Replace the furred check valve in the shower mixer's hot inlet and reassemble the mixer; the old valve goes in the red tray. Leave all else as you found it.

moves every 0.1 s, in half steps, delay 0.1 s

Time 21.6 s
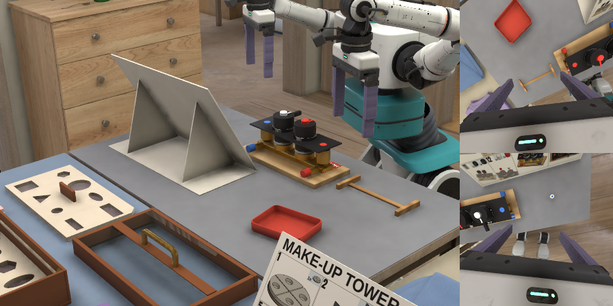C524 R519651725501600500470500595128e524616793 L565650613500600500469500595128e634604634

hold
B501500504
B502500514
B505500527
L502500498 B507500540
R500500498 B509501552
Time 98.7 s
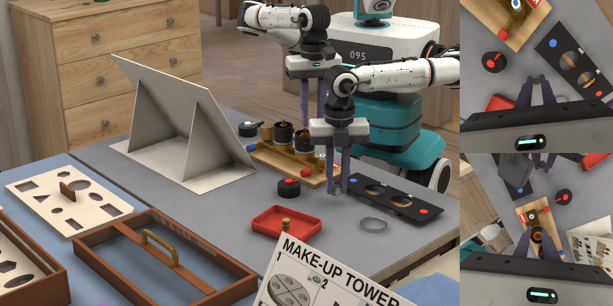C524 R545663659500600500401500485032e512611725 L556689617500600499600500499021e630623633

R427496564502498500500e433500561 L492468608
R425514564e433512565 L492464610
R424524566e434518569 L492464608
R424524570502498500500e438520574 L493470600
R426524570e445522577 L495488568
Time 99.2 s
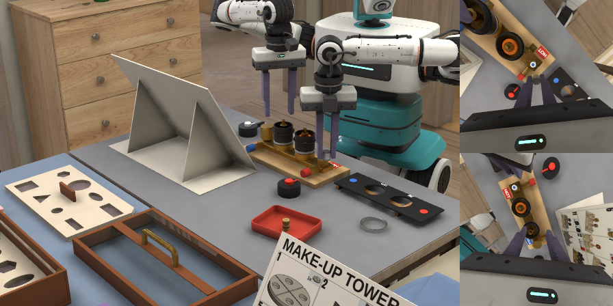C524 R525666678500600500401500484052e494614745 L555680646500600499600500499021e629615637

R426526568502498500500e453522577 L496508534
R426526566 L499512512
R426526568502498500500
R426528566
R429530563
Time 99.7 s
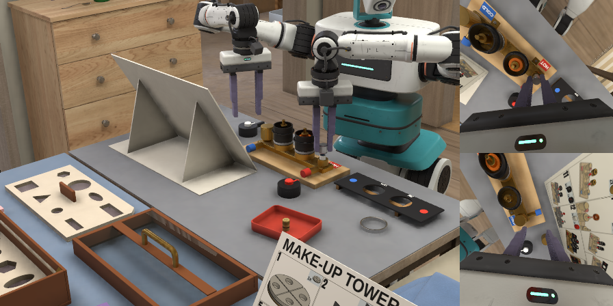C524 R506672695500600500402500482052e484620763 L554681651500600500600500499021e628615637

R438544552502498500500 L500500500
R451556539
R471550523e492522533
R489536509e498506516
R498518500e500502504
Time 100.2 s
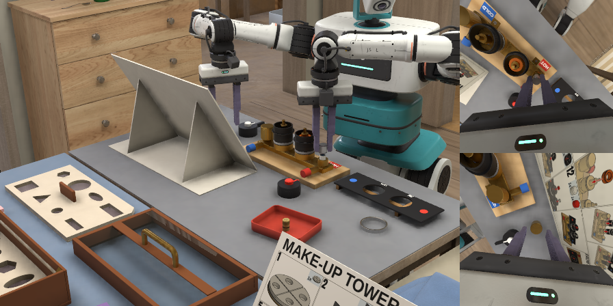C524 R494685706500600501402500481052e480629779 L554681651500600500600500499021e628615637

R500506500500500500500
hold
hold
R502510498 L500504498
R502520498 L500506496
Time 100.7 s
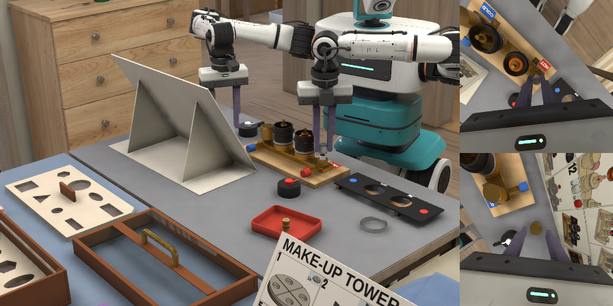C524 R494687706500600501402500481052e480630779 L554681651500600500600500499021e628615637

R500524498 L500508498
R500524498500500500477 L500508498
R500518500 L500510498
R500508502 L500510500
hold
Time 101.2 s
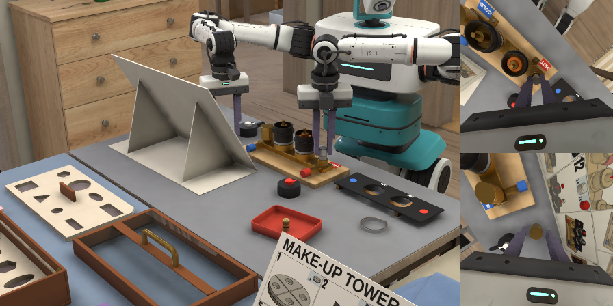C524 R494692706500600501402500481052e479632779 L554684650500600500600500499021e628617637

R500502500
hold
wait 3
L498506500
L498512500500500500514
hold
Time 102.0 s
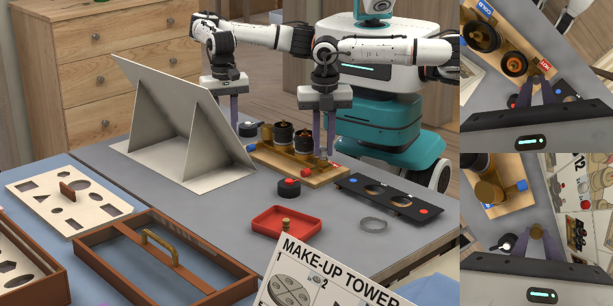C524 R494692706500600501402500481035e479632779 L554685650500600500600500499021e628617636

hold
hold
hold
hold
R500482498 L500484498e499486506
R502458496 L502464496
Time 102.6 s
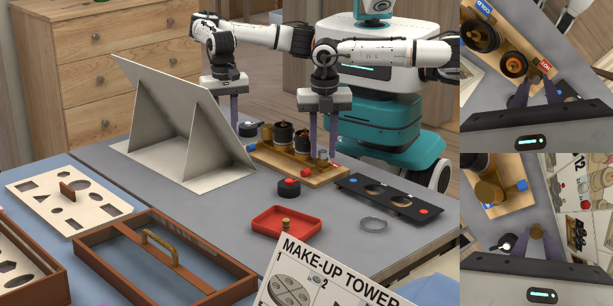C524 R494692706500600501402500481035e479632779 L554685650500600500600500499035e628617636

R511428489 L511440487500494500500
R520410480 L525432473500486500540
R538410466e517450452 L542468450500476500540e543488495
R556422452 L556512434500468500540e556506484
R567442437 L562536426500462500540e562520481
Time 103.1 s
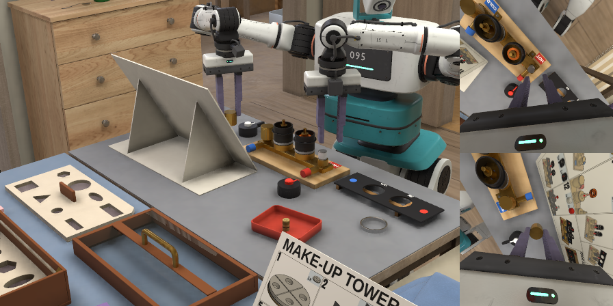C524 R500671700500600501402500481035e483620768 L561674642500600500599500513035e638613636

R574462428 L564544429500462498540e562524483
R581478426 L562546430500462498538e558524486
R584488427 L562544428500464500500e558526488
R584492427 L562542428500464500500e553526492
R585490425 L558538430498466500500e545522495
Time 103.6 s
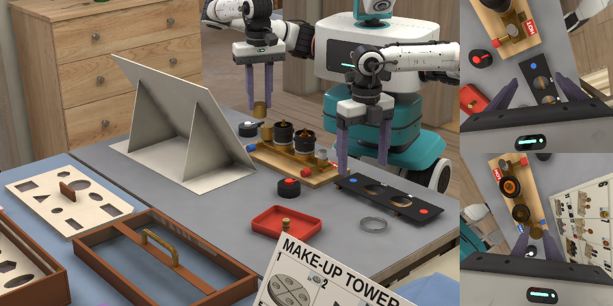C524 R522663680500600502402500481035e495613744 L578686622500600501588500547102e654620632

R585490425 L544526448498474500500
R582492427 L530516469500484500500
R582496427 L514508485500492498500
R581502426e582498434 L505504494
R569530435e570510445
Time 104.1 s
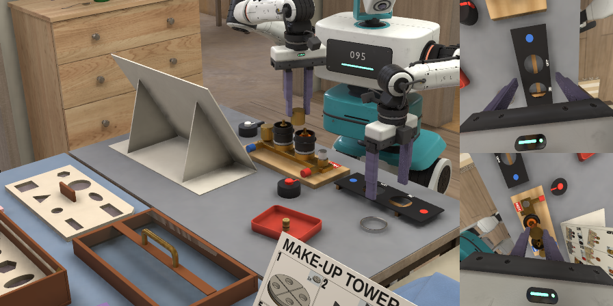C524 R545661659500600502402501481035e516611723 L586691612500600501579499562102e659623631

R554556450
R529560471
R509546489
R500524498
R500508500
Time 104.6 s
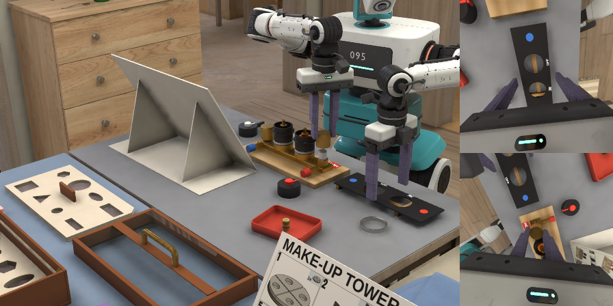C524 R554673650500600501402500481035e521617716 L587691612501600500579499562102e659623631

hold
hold
R500502502 L498508500
R500506504 L498518498500502500500
R500516502 L500522498
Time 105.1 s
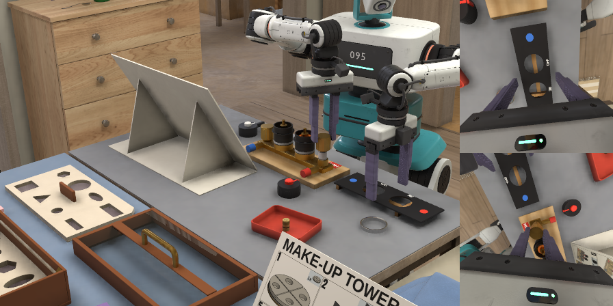C524 R555674650500600501402500481035e521617717 L586692612501600500579499562102e659624631

R500522500 L502520498500500500460
R500524500 L500514500500500500460
R500522500 L500508500500500500460
R500518500
R498514500 L500500498500500502460
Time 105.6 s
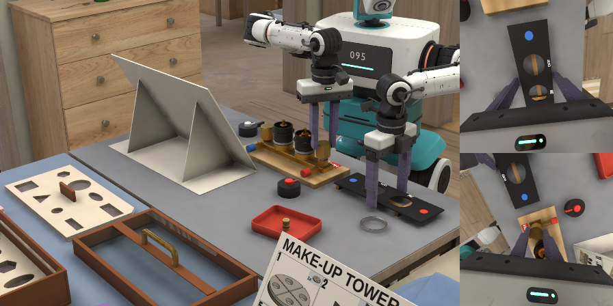C524 R555679650500600501402500481035e519620716 L586696611501600500579499561083e659625631

R498512500 L500500498500500502490
R500510500 L500500500500500500490
L500500500500500500490
L498500500
hold
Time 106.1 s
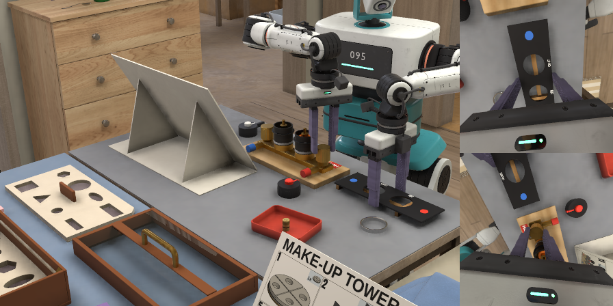C524 R555681650500600501402501481035e519621716 L586696611501600500579499561083e659625631

hold
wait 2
R500506500500542500500e502490502
R500506500500582500500
R500506500500596500500
R498506500500598500500e504486502
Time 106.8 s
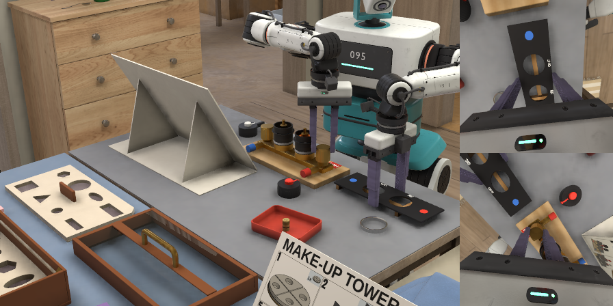C524 R555681650501600500404501529035e519619717 L586696611500600500579500561083e659625631

R498506500500598500500
R498506500502598500500
R498506502502600500500e508486503
R498506502500600500500
R498504502500598502500
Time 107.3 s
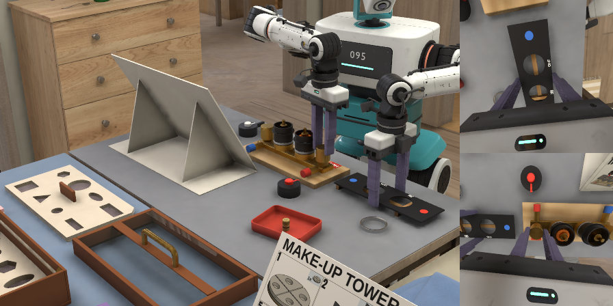C524 R555681650501600500465501594035e521615718 L586696611501600500579499561083e659625631

R498504502502598500500e510484503
R498506502502598500500
R500506504502598500500
R500506504502598500500
R500506504502592500515e514482504
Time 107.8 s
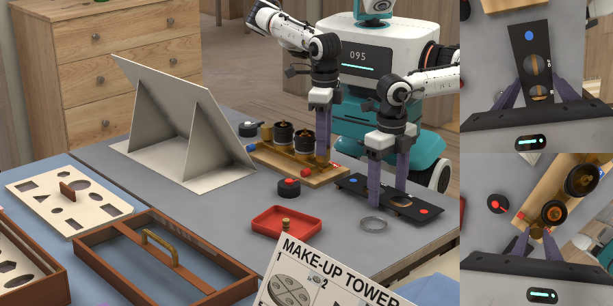C524 R554681650501600499554501584035e523611719 L586696611501600500579499561083e659625631

R500506504502558500506
R500504504502522500500
R500504502502506500500
hold
hold
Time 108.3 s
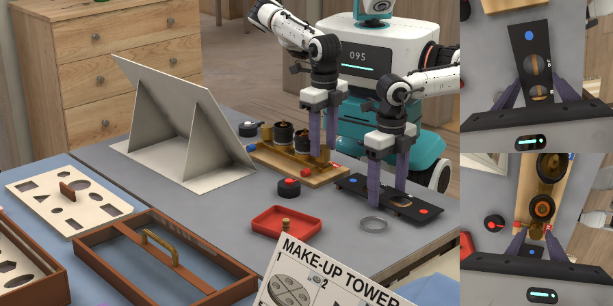C524 R554682650501600499574500567041e524609719 L586696611500600500579499561083e659625631

hold
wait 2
R500500500500454500500
R500500502500408500500
R500500502500392500500e488516497
R500500500500392500500
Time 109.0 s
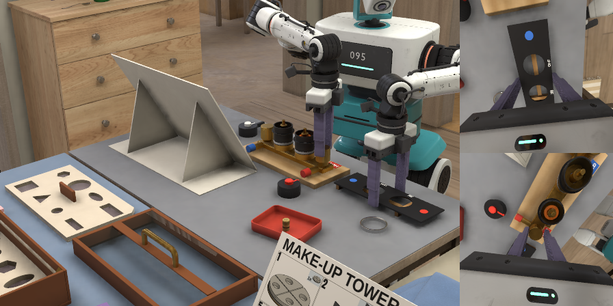C524 R554682650501600500528500596041e522612718 L586696611501600500579499561083e659625631

R502500500500392500500
R500500500500392500500e492514497
R500500500500392500500
R500500500500392500500
R498502500500392500500e494514495
